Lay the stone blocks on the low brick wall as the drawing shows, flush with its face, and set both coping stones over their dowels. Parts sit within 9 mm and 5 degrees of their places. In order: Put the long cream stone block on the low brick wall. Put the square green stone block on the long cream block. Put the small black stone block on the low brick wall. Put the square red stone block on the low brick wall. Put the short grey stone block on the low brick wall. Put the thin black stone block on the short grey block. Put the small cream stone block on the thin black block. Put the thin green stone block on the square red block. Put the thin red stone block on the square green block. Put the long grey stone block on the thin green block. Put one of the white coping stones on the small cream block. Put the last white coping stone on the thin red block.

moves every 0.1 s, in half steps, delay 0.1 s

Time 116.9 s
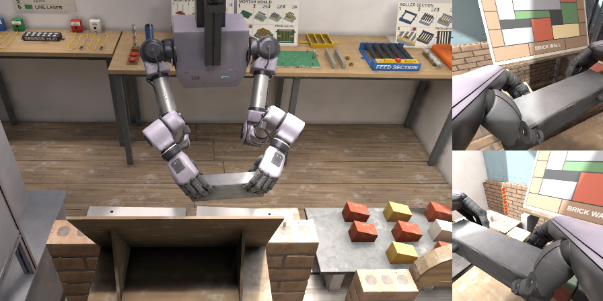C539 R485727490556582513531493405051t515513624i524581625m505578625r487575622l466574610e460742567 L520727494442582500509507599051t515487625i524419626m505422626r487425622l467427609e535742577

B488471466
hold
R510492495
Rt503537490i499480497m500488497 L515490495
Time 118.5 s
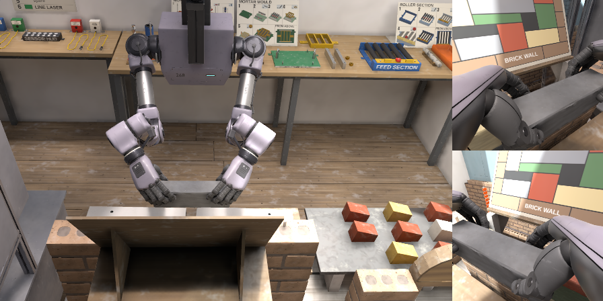C539 R464725474557582508523494403051t515513624i524581625m505578625r487575622l466574610e435730561 L498725475442582505517506598051t515487625i524419625m505422626r487426622l467427609e521730564

R502500411 L507500411
R502504435 L507504434
R501504456 L506502455
R501498475 L503498474
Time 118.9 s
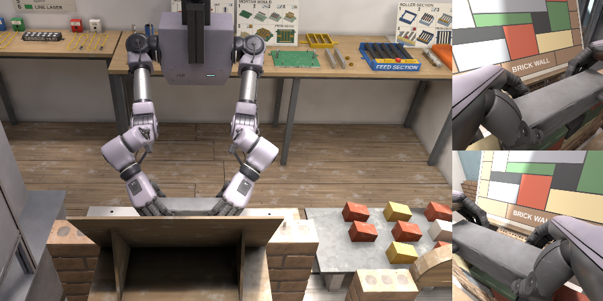C539 R464726461557581508523494403051t515513624i524581625m505578625r487575622l466574610e433721555 L499726462442582505517506598051t515487625i524419625m505422626r487426622l467427609e523721558

hold
hold
R499494497
hold
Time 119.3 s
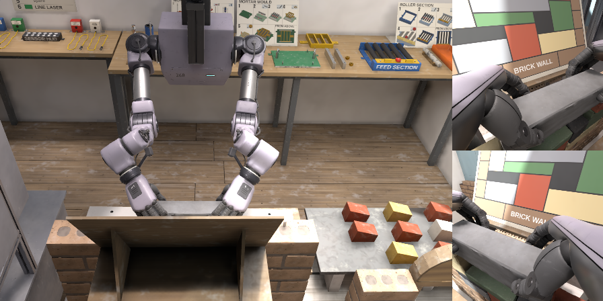C539 R464727459557582508523493403051t515513624i524581625m505578625r487575622l466574610e433719554 L499727460442582504517507598051t515487625i524419625m505422626r487426622l467427609e524718557

R500500494 L505498493500502500500
R500506494503500499500 L505504493503502499500
R502508494 L505506493
R499504496 L501504496
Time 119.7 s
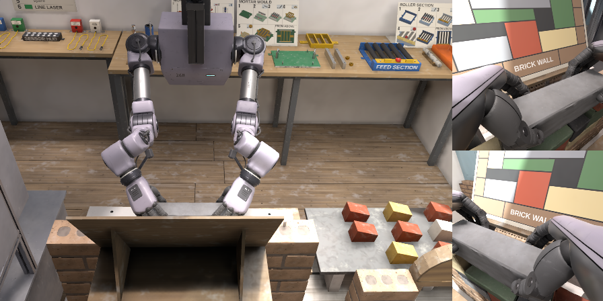C539 R465729459558581508522494403051t515513624i524581625m505578625r487575622l466574610e433719554 L499728459443582505517506598051t515487625i524419625m505422626r487426622l467427609e524718557

R498504495 L501504496
R498506495500498500500 L501506496
R499510496 L501508496
R499512497 L501512496
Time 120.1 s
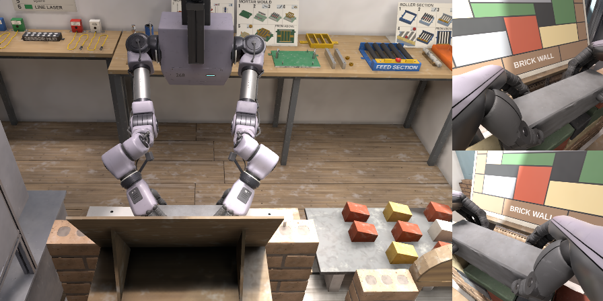C539 R465731458558581509522495403051t515513624i524581625m505578625r487575622l466574610e433720554 L499731459443582505517506598051t515487625i524419625m505422626r487426622l467427609e524718557

R499520497 L501520496
R499530497 L501530496
R499536497 L503534497
R499536496 L503536497
